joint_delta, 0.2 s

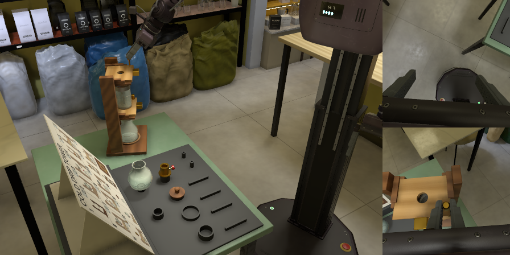R joints 57 119 -92 106 -22 -16 121, 323 -689 356, 45 -45 -77, -71 -70 0, 12. L joints -55 23 -14 144 19 -67 8, 254 198 255, 34 -1 -94, 0 -100 1, 110. Torso joints 897. Base. Camera 1144 289 866, -64 -53 -56, -63 77 0

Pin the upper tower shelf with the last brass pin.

R499497497498504499500488 B500500500
